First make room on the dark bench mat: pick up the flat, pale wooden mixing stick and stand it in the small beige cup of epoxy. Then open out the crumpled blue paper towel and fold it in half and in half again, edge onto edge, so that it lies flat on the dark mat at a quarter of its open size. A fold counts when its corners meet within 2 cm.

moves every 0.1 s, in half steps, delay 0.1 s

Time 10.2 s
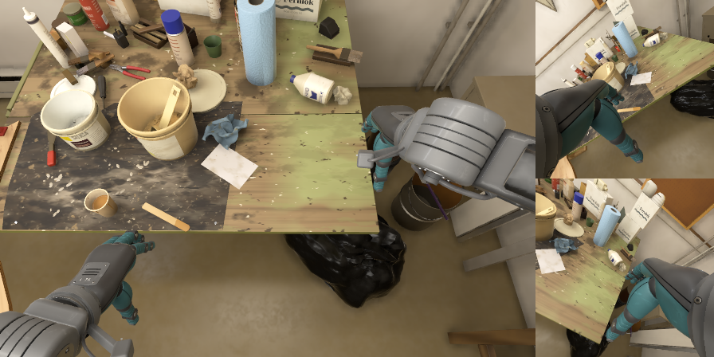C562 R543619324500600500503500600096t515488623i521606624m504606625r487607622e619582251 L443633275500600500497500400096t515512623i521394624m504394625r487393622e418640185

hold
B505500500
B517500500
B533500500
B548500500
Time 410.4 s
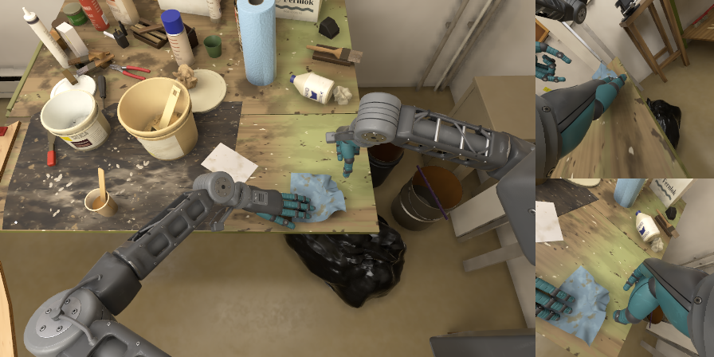C562 R541671349501594466496534594029t515516624i515577626m506543575r490540566e627634316 L497704328513599509401513504032t556396574i527355594m504343598r482355597e421630257

R481506505 L483530498i500503504m501506507
R488504501497502500500 L485526497m501506508r500501502
Li500506508m501508510
R500500500 Li501507510m501509512r500503505
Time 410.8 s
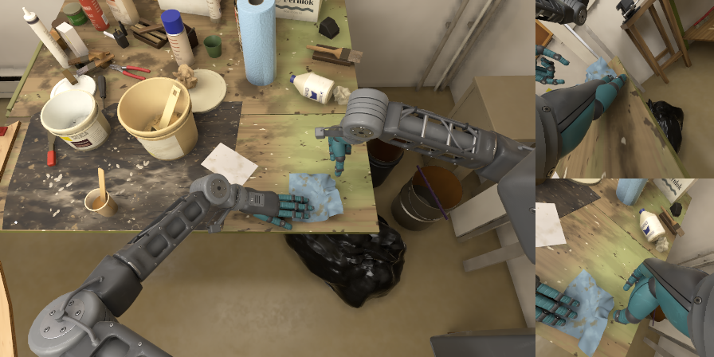C562 R537672350501592462498538592029t515516624i515577626m506543575r490540566e622635316 L495707328517598509401517504036t556396574i526350587m504339591r482351591e422632256

Li501508511m501510513r500505507
Li501509512m501511514r501508509
Li501511513m501512515r501508510
Li501511514m501513516r501508509
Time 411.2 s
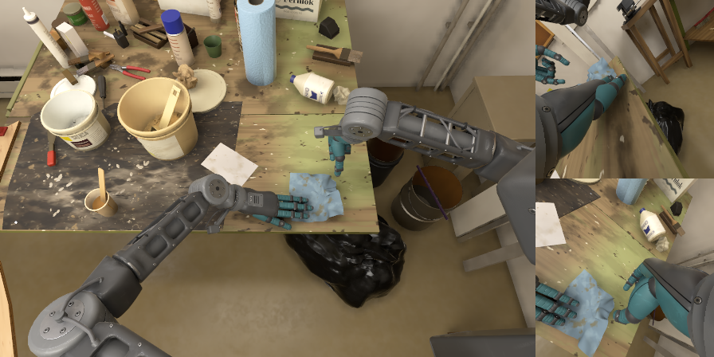C562 R537672350501592462498538592029t515516624i515577626m506543575r490540566e622635316 L495706328518598509402517504036t556396574i527350588m504340592r482351593e422632256

Li501512514m501514516r500508509
Li501512514m501515516r500508509
Li501513515m501515517r500507508
Li500514515m501515517r500507508
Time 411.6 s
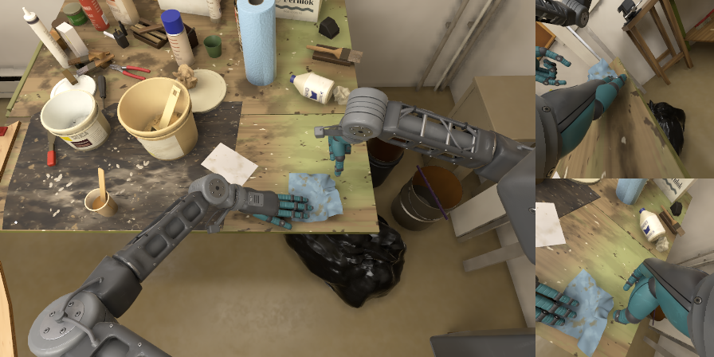C562 R537672350501593462498538592029t515516624i515577626m506543575r490540566e622635316 L496706328519598509402518505033t556396574i527352591m504342596r483354596e422632256

L488524494i500515516m501516517
Li500516517m501518518
Lm501519519r500507507
Li500517516m501520519
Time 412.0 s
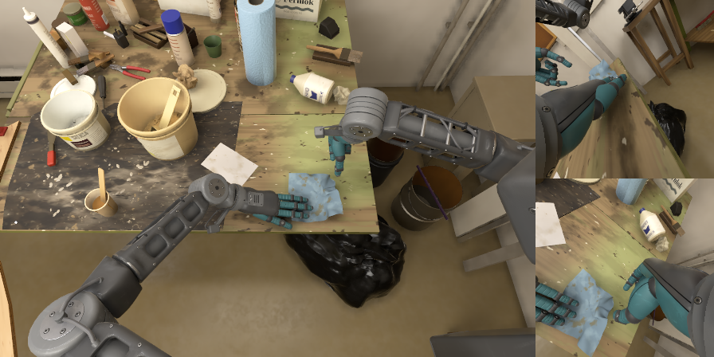C562 R537672350501593462498538592029t515516624i515577626m506543575r490540566e622635316 L496705328520598509402519505032t556396574i527354594m504344598r483355598e422632256

Li500517516m501520519r500505505
Lm500520519
Lm500520518
R496502498 Li500517515m500521519r499504503
R486508498
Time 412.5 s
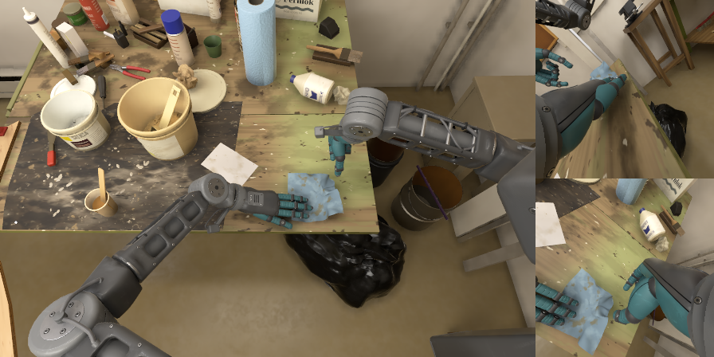C562 R537672350501593462498538592029t515516624i515577626m506543575r490540566e622635316 L496705328520597509402520505030t556396574i527355595m504345600r483357599e422632255

R475514497497500500500 Lr500503502
R461522495494502499500 Li499517515m501521518r500502502
R454526496493502501500
R454530496494502499500 Li499517516m501522519r500501502
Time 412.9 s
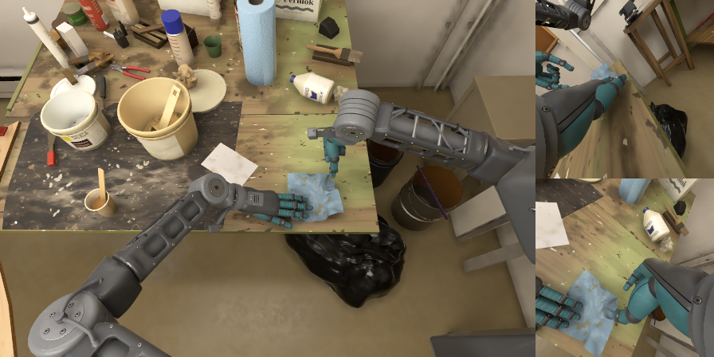C562 R533674350501592460498540592029t515516624i515577626m506543575r490540566e618635316 L496705328521597509402520505030t556396574i527356596m504346601r482358600e422632255

R462532497496502501500 Lr500500501
R474534495
R486536495i500499500 Lr501499500
R491532495t500506499i500494499m500500499 Li499518516r501499499
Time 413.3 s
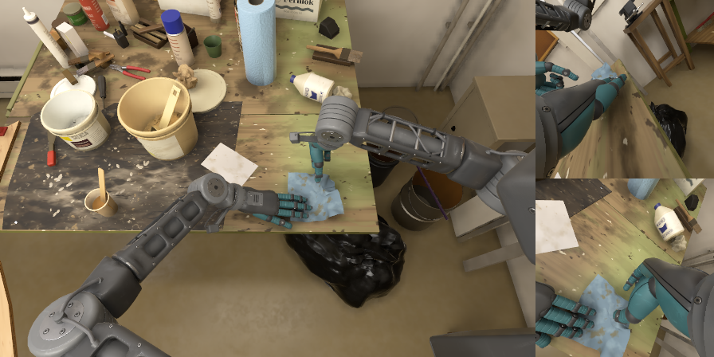C562 R526680350500590457500543590029t515516624i515577626m506543575r490540566e611637315 L496705328521597509402520505030t556396574i527356596m504346601r482357600e422632255

R492526493t500505500i500495500 Lm501522519
R495516494t500505500i500495500 Lr500498497
R498506494t500503500i500496500 Lm501523519r500498497
R499500493t500504500i500495500m500500501 Lr500497496
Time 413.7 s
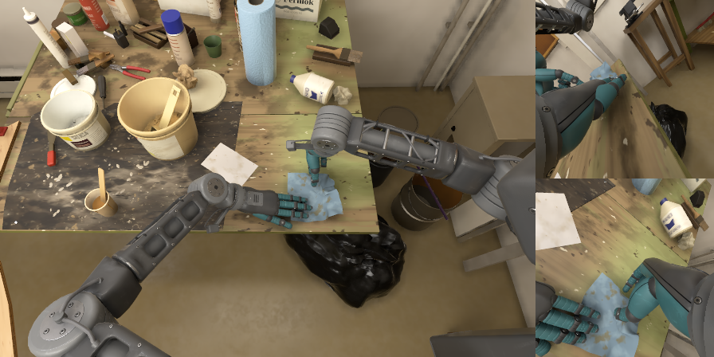C562 R524686349500590457499543590021t515521624i515572625m506543574r490540566e610640314 L496705328521597509402520505030t556396574i527356596m504346601r483357600e422632255

R498500491i500495500
R498500491t500504500i500496500 Lr499497495
R498500491t500504500i500495500 Lr499496494
Rt500504500i500495500 Li499518516m501523519r499497494
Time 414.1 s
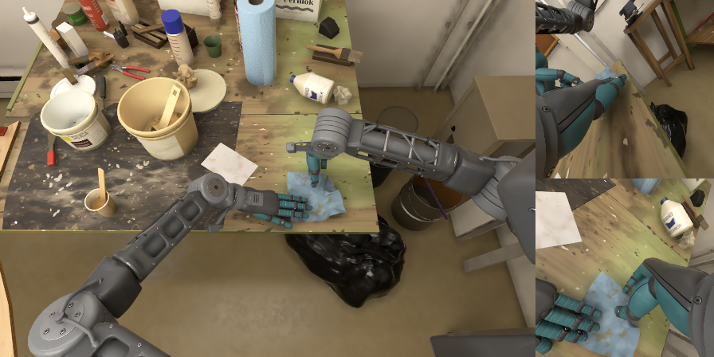C562 R524686348500591458499542591014t515526624i516566625m506543574r490540566e610640314 L496705328521597509402521505029t556396574i527356597m504346601r482356600e422632255

R499500496t500504500i500495500 Lr500498497
Rt499504500i500495500 Lr500499498
Rt499504500i500495500
Rt500504500i501495500 Li499519515
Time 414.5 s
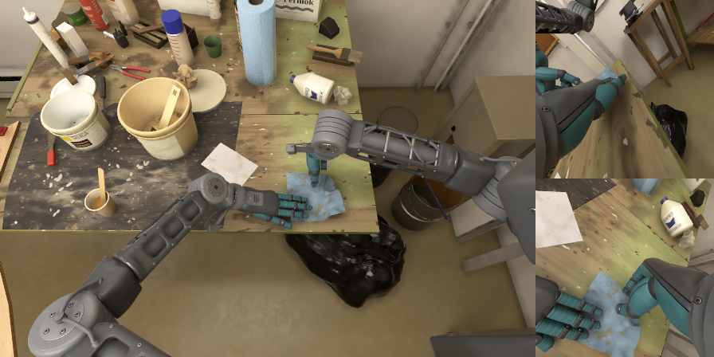C562 R524686347500591457499543591007t515530624i516560626m506543575r490540566e610640314 L496705328521597509402521505029t556396574i527356597m504346601r482357600e422632255

Rt500504500i501494500 Lm501523520
Rt500504500i500494500 Lr500497496
Rt500504500i500494499 Li499520516r500497497
Rt500504500i501494498
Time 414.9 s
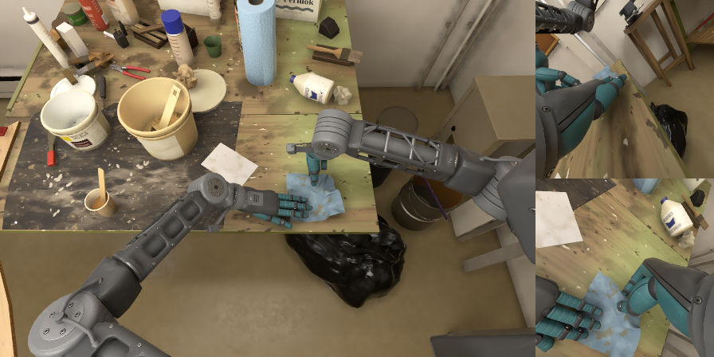C562 R524686347500590457499543590000t515535624i516554626m506543575r490540566e610640314 L496705328521597509402521505029t556396574i527357597m504347602r482357600e422632255

Rt500505500i501495498 Lm501523519r500498497
Rt500505500 Li499520516r500499498
Rt500506500i500497500 Lr500501500
Rt500508499 Li498520517
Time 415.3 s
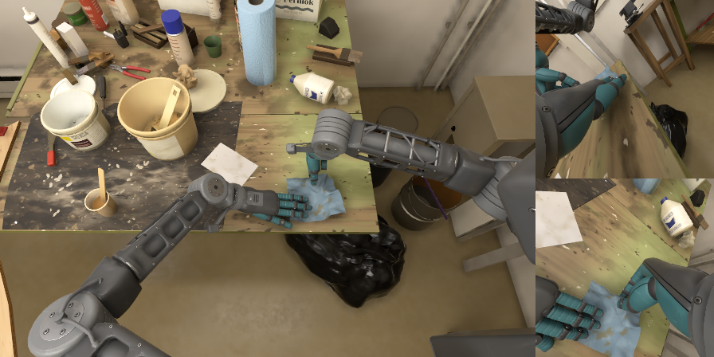C562 R524686347500590457499543590000t515538625i517551625m506543575r490540566e610640314 L496705328521597509402521505029t556396574i527357597m504347602r482355597e422632255

Rt500508499
Rt500506499i500498500
Rt502511496i502490497m500500498r500500499 Li498519516m501522518
Rt502519493i503482493m500500497r500500497 Li499518516
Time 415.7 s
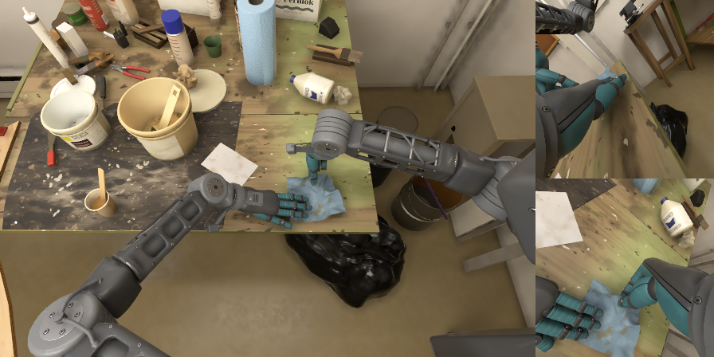C562 R524686347500590457499543590000t514540626i516554626m506543575r490540566e610640314 L496705328521597509402521505028t556396574i527357597m504347602r482356597e422632255

Rt503524490i504477490m500500497
Rm500500497r500500497 Li499518516
R499502496m500500497r500500497
Rm500500497 Li498518516m501522518
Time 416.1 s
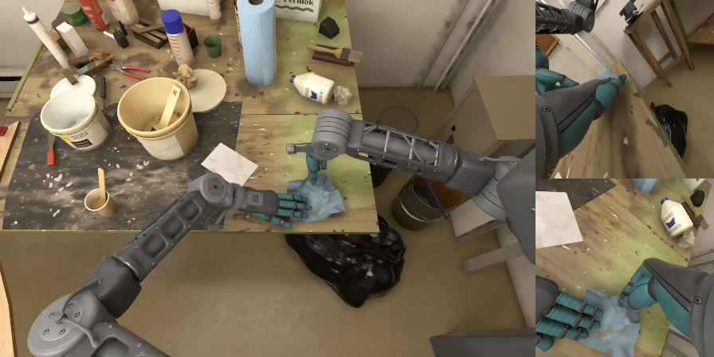C562 R524686347500590457499543590000t515540625i517552626m506543571r490540563e610640314 L496705328521597509402521505029t556396574i527357597m504347602r482356597e422632255

Rm500500497r500500497 Li498517515
Rm500500497
Rm500500497r500501497 Lm501521517
Rm500500497 Li499517515m502521517
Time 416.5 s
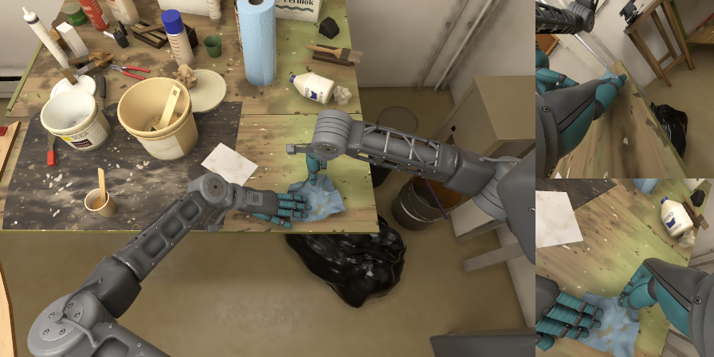C562 R524686347500590457499543590000t515540625i517552626m506543567r490540559e610640314 L496705328521597509402521505029t556396574i527357597m504347602r482356597e422632255

R499498496504500499500r500501498
R500496490510502500500m500501498r500501499e510494503
R501490482520502500500 Li499517514
R502486476530504499500r500501499 Li499516514
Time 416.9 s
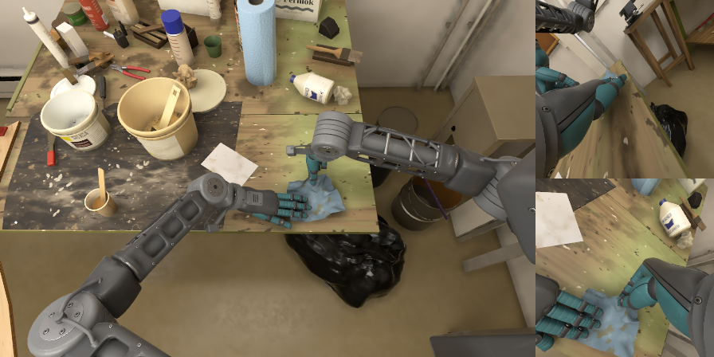C562 R524685347500592460500540592000t515540625i517552626m506544564r490542557e611640314 L496705328521597509402521505029t556396574i527357597m504347602r482356597e422632255

R502486470536504500500m500501499
R503488468537504502500
R503490468537502499500r500501500 Lm502521518
R504494466537500499500
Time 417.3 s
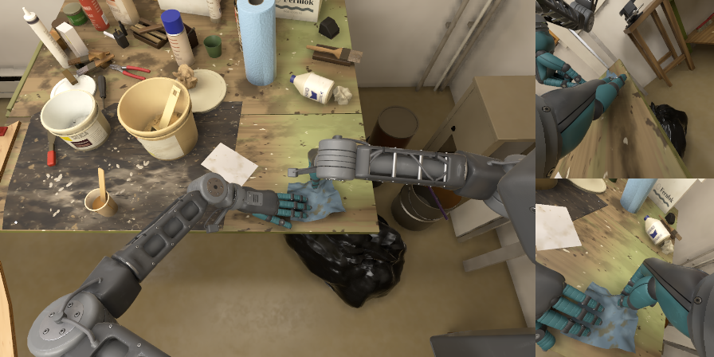C562 R525682342499599485503515599000t515540625i517551626m506545563r490543556e615640315 L496705328521597509402521505029t556396574i527357597m504347602r482356597e422632255

R504498466537500499500
R506500465537500499500e501496502 Lm502521518
R503502465537500499500
R504504466537500499500
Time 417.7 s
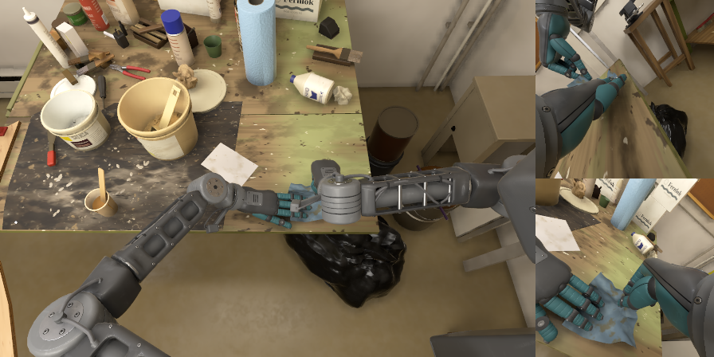C562 R526682337500600508503492600000t515540625i517550625m506545563r490543556e616640315 L496705328521597509402521505029t556396574i527357597m504347602r482355597e422632255

R504508466537500499500 Lr500500501
R506510465537500499500t503525490
R505514464537500499500
R505518464537502499500e471506495
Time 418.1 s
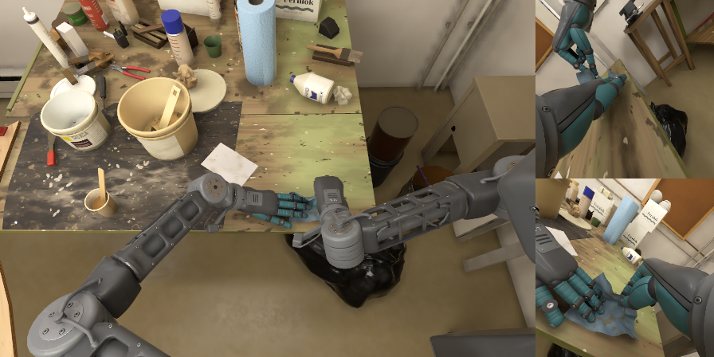C562 R527682332501594534502466594000t514540625i517550625m506545563r490543556e614640314 L496705328521597509402521505029t556396574i527357597m504347602r483354596e422632255

R504518469533500500500e471504495 Lr498503503
R504516476524500499500 Li499516514r497503504
R497514480516498501500e498546478
R497514480514498502500e524610440 Lr496504505
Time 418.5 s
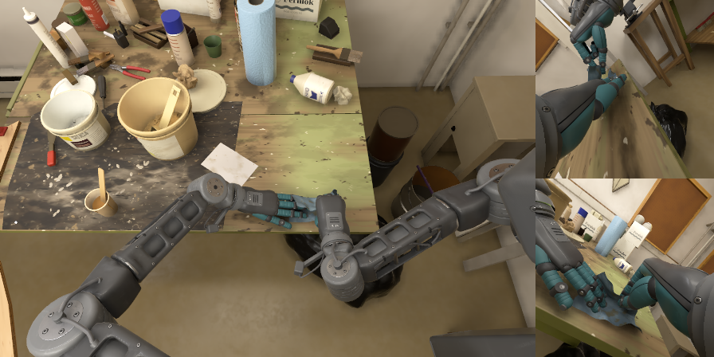C562 R527685327501584554502446584000t514540625i518550625m506545563r490543556e609641313 L496705328521597509402520505029t556396574i526357597m504347602r485353595e422632255

R508518484514502499500e537626423 Lr495502502
R513520487513504497500e524584440 Lr494502502
R508514491510502497500e511536471 Lr493502502
Li502516514m504520518r493504503
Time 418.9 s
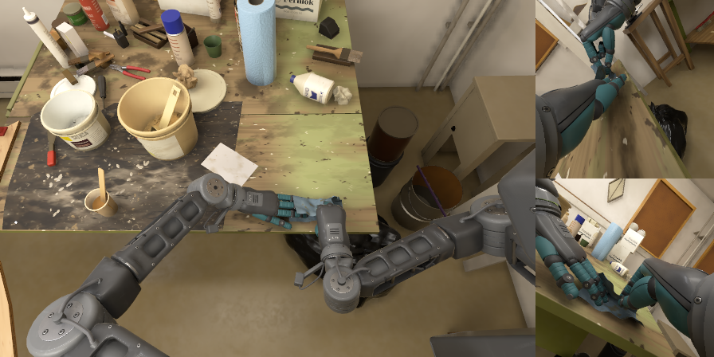C562 R527688325501578563503437578000t514540625i517550625m506545563r490543556e613661301 L496705328521597510402520505029t556396574i525357597m503347602r485354596e422632255

R505506496502500499500 Lr492504503
Lm505520518r492504503
Li502516514r491504503
R503504498497500500500 Li503516514
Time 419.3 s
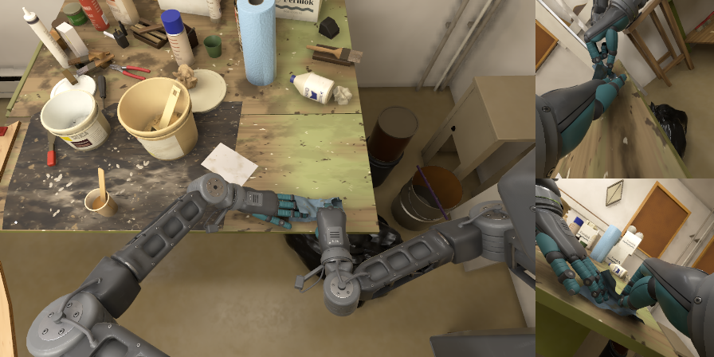C562 R528688325501576564502436576000t514540625i518550625m506545563r490543556e613662301 L496705328521597510402520506029t556396574i525357597m503347602r485355597e422632255

R502506499489500499500e509514488 Lr490504503
R501510502479500499500e513526477 Li503515514m506519517
R500514503474500500500e514534469 Li504515514r489504504
R500516503474500500500e514532469
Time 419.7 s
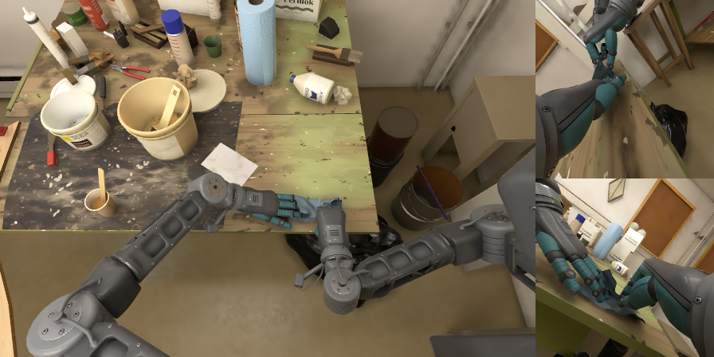C562 R527689325501580560502440580000t514540625i517550625m506545563r490543556e614664299 L496705328521597510402521506029t556396574i525357597m503347602r485356597e422632255

R501516502480500500500e509524475 Lm506519517r489503504
R503516500487500500500
R504516499492500499500 Li504516514m506519516r488503502
R503516498 Li505516514m507519516
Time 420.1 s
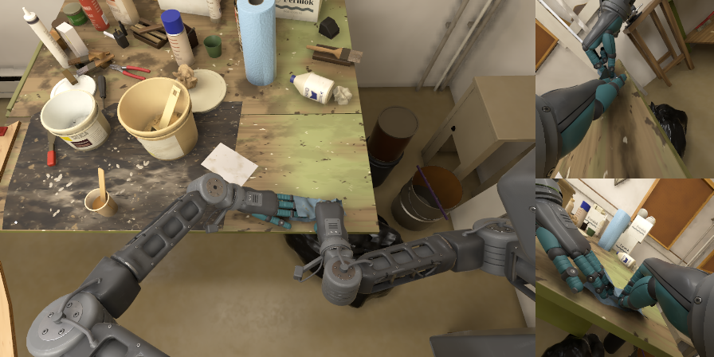C562 R527692325500587549503451587000t514541625i517550625m506545563r490543556e616669294 L496705328521597510402520505029t556396574i525356597m503346602r484356599e422632255

R504514495 Lr488503502
Lm507519516r488504502
Li505515513r487503501
Lr487503500
Lr487503500
L489528493i506514513r486499494
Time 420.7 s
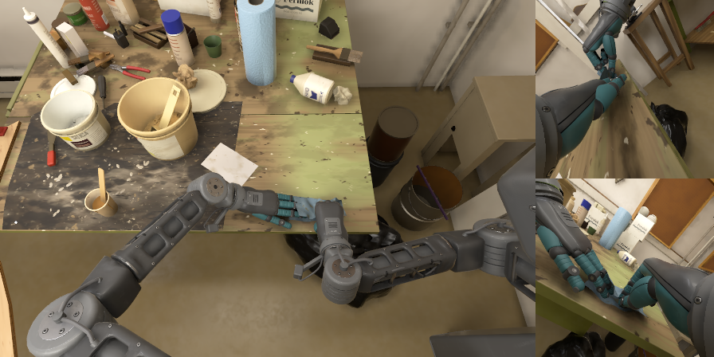C562 R527692325500588548503452588000t514541625i517551626m506545563r490543556e616669294 L496705328521597510402521506028t556396574i526357597m504347602r484358601e422632255

L495520494m507518516r485499493
L501510494496498518500r485499494
L506500495497498515500i506514512r485500496e501484514
L509494495499498511500m507516513r486501498
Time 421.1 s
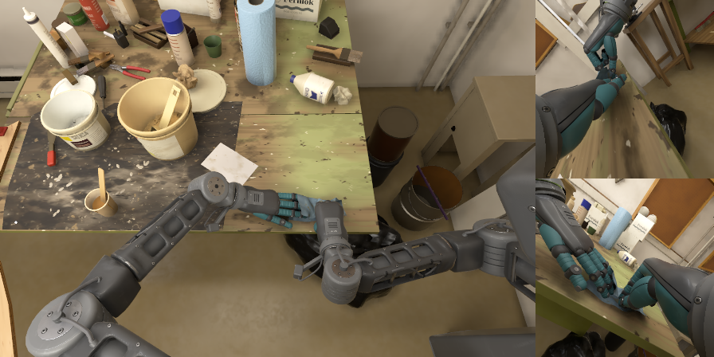C562 R527692325500588548503452588000t514541625i517551626m506545563r490543556e616669294 L496703328520598509402519506026t556396574i526360601m504350605r483357597e421632256

L509488495499498508500i507510507m507515512r486500497
L498488497499498506500i505507505m507513510r486498497
L480488498m507511508
L466492499500498503500i502500500m507507505r487496496
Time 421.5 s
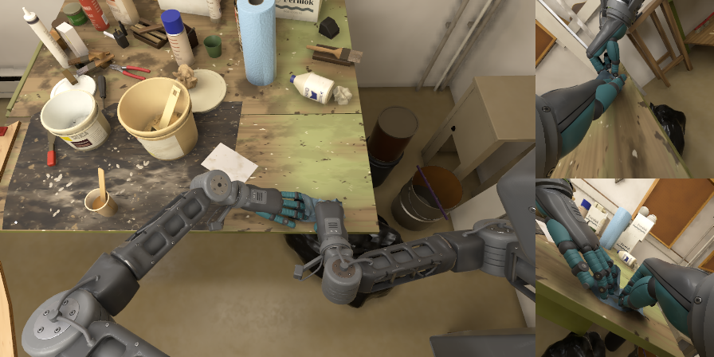C562 R527692325500588548503452588000t514542625i517551626m506545563r490543556e616669294 L497701327518598508402518506017t556396574i531369608m504358613r482360600e421629256

L454492500i500498498m507505504
L447492503i499496497m507500500r488496495
L444492503i499495496m507499499r488495494
L446494502i498494495m507500499r488497494
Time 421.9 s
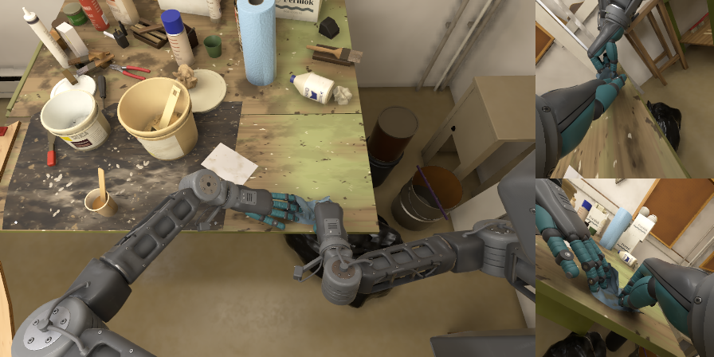C562 R527692325500588548503452588000t514542625i518552626m506545563r490543556e616669294 L490700327517598509402516506021t556396574i530365605m508355611r477355597e420628253

L452496497i497493493m500497496r496498497
L459488496498498501500m497495495r499499499
L466474496498498504500m494493493r505501503
L473458498501498507500m495494495r508503505
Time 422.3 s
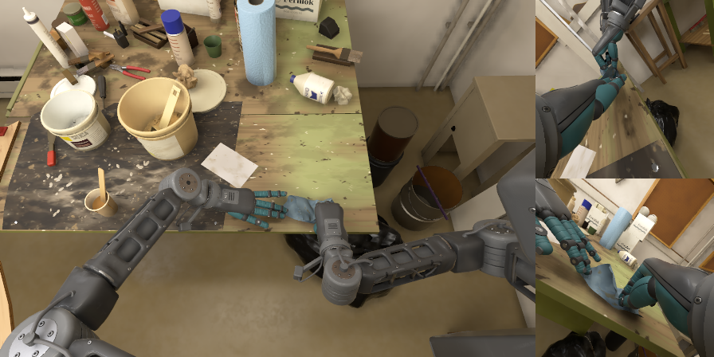C562 R527692325500588548503452588000t514542625i517552626m506545563r490543556e616669294 L480698327516598508401516505026t556396574i527358598m509351607r471352592e418626249

L477448500499498508500m496497497r509502504
L482448499500500510500r507501502
L486454498499500508500
L490468497499500506500
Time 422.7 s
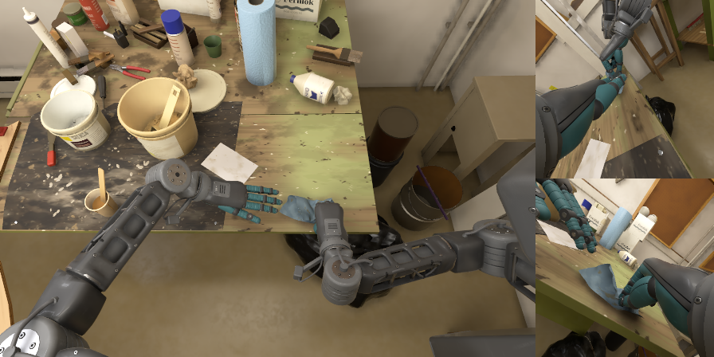C562 R527692325500588548503452588000t514542625i517552626m506545563r490543556e616669294 L475688327510599509401510504028t556396574i527357597m504347603r481355597e416622247

hold
Lr501500500
L502502499
hold
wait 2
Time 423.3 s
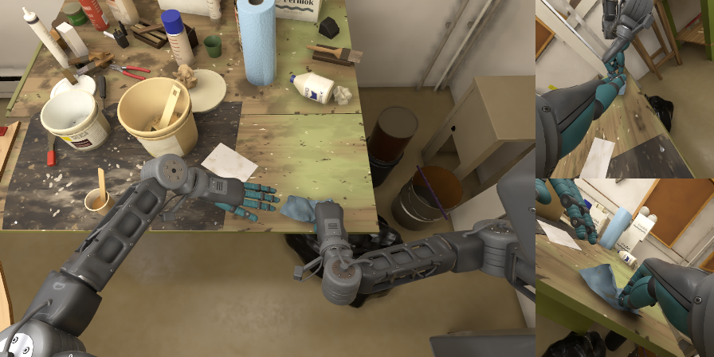C562 R527692325500588548503452588000t514542625i517552626m506545563r490543556e616669294 L474685327509599508400508504028t556396574i527357597m504347602r483355598e416621246

L503502498
hold
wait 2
L519490505502504509500e504492518
L538476513502510516500
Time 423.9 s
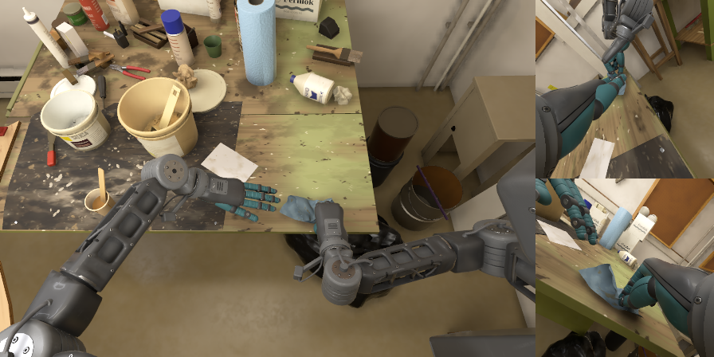C562 R527692325500588548503452588000t514542625i517552626m506545563r490543556e616669294 L474685327509599508400508504028t556396574i527357597m504347602r483355598e416621246

L558460523504516525500
L567456524503518530500
L571456523505518532500
L566466522503516530500
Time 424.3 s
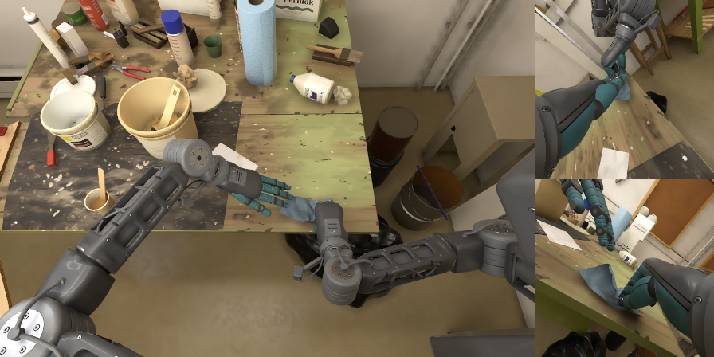C562 R527692325500588548503452588000t514543625i517552626m506545563r490543556e616669294 L483678330494599511401493513028t556396574i527357597m504347602r483355598e419619255

L550492512503510523500
L534520504502506516500
L519538495502502509500i500499500
L512540496501500504500e506508508
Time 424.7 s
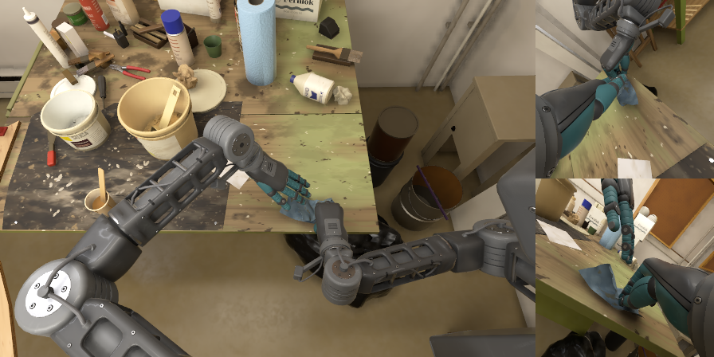C562 R527692325500588548503452588000t514543625i517552626m506545563r490543556e616669294 L493676333479597514405476521028t556396574i527357597m504347602r483355597e424619267

L503538498500500500500e501504502
L497534500498500494500
L496530501497500490500
L496528501499500488500
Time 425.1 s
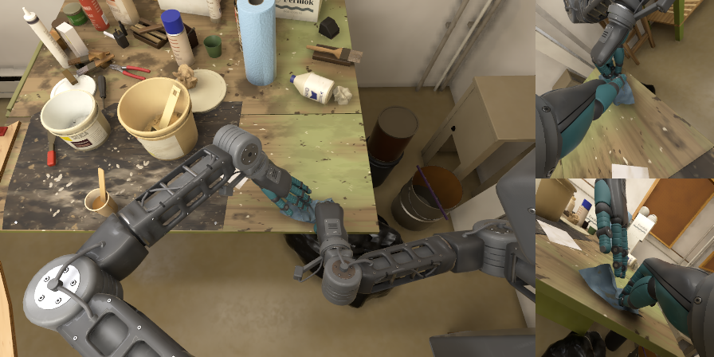C562 R527692325500588548503452588000t514543625i517552626m506545563r490543556e616669294 L494683333478597514405475521029t556396574i527356597m504347602r483355597e425621268

L496528501499502488500
L493528501499502488500
L494528502497502487500
L494526502497500487500
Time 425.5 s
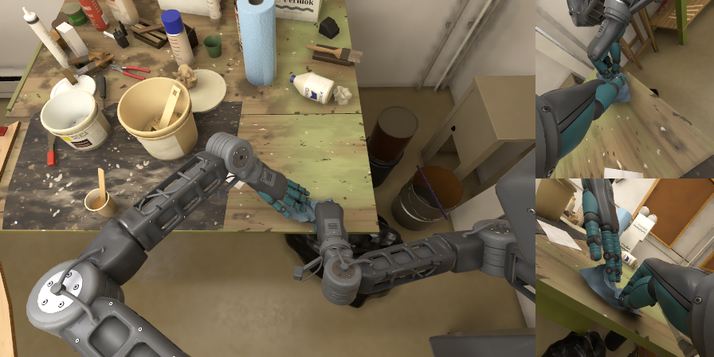C562 R527692325500588548503452588000t514542625i517552626m506545563r490543556e616669294 L493688334486598513404483522029t556396574i527356597m504347602r483355597e425623266

L496526501496500485500
L496526501497502487500
L496526501497502487500
L496524501497502487500
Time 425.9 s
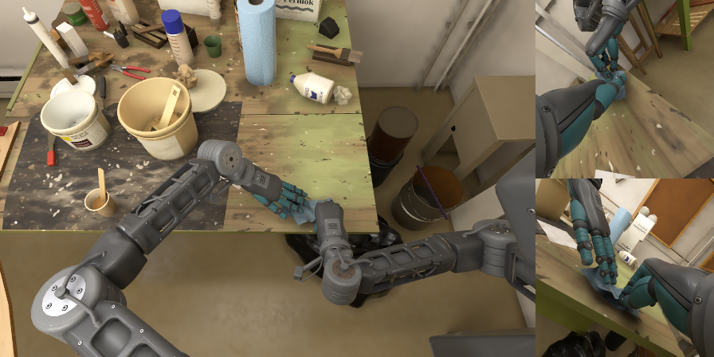C562 R527692325500588548503452588000t514543625i517552626m506545563r490543556e616669294 L492694334496599510403493523029t556396574i527356597m504347602r483355597e425627265

L493526501496500488500
L493526501497500490500
L491524502498500491500
L491524502498502491500
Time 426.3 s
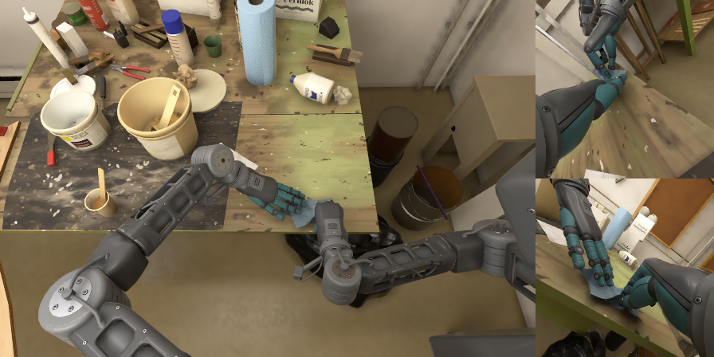C562 R527692325500588548503452588000t514543625i517552626m506545563r490543556e616669294 L491698335504600508403502524030t556396574i527356597m504345600r483355597e425630264

L490524503498502491500
L488526501497500492500m500504505
L484520502499500496500i500501500m500505507
L482516504499500498500m499507508
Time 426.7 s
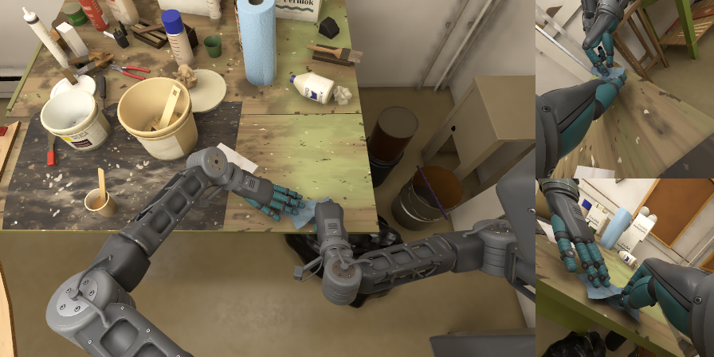C562 R527692325500588548503452588000t513543625i517552626m506545563r490543556e616669294 L490702335511599507404509525032t556396574i527355596m506343597r482354597e426632264

L478512504500500500500m498508509r501502501
L475510504i500503502m497509510
L475510504500498503500i500503502m497509511
L480510503i501503502m496511512r500499499
